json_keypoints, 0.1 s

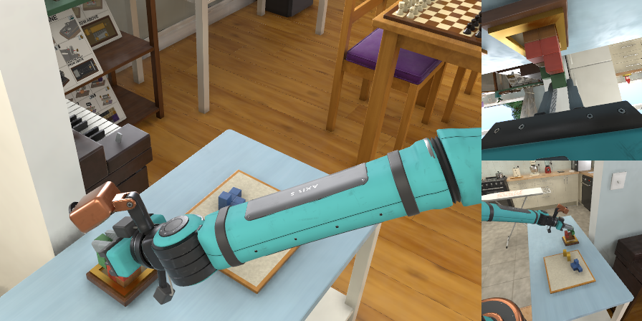R 773 304 108, 87 -5 -50, 5 100 0, 21. Camera 240 717 808, 41 -66 -63, -84 -55 2
{"arm": {"points": [669.1, 309.4, 167.0, 772.1, 283.5, 107.6, 774.2, 324.1, 107.5]}}

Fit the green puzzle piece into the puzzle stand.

{"arm": {"points": [668.0, 309.1, 159.4, 771.3, 288.4, 100.0, 772.9, 318.7, 99.9]}}
